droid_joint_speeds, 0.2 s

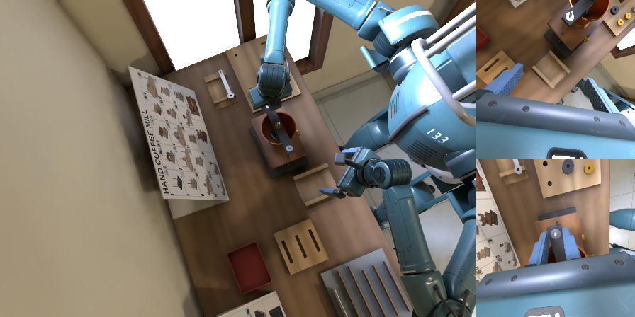R joints 106 56 -100 118 -85 96 -29, 395 -254 194, 0 -15 -99, -100 0 0, 25. L joints 100 37 -83 139 -98 73 -129, 317 17 238, 28 -41 -87, -82 -58 0, 110. Torso joints 380. Base. Camera 576 215 1241, -3 -31 -95, -93 37 -9

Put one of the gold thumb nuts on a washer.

[0.07, -0.01, 0.06, -0.02, 0.08, 0.08, -0.01, 0.77, 0.00, 0.00, 0.00, 0.00, 0.00, 0.00, 0.00, 0.00, 0.000, 0.000, 0.000, 0.00]
